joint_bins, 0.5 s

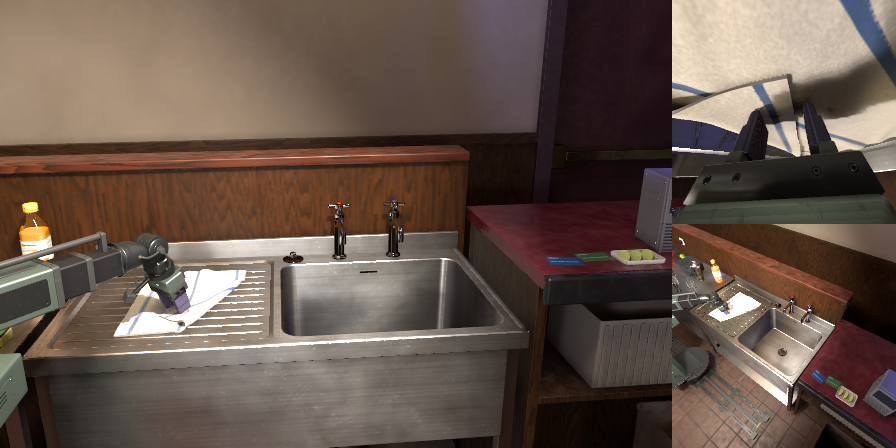R joints 40 59 61 -1 -71 4, 491 -376 306, 24 -22 -95, 69 72 0, 46. Torso joints 627. Base. Camera -963 -677 966, 95 -8 -30, -9 -100 -1

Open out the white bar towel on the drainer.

129 149 149 131 71 126 124 127 128 128 128
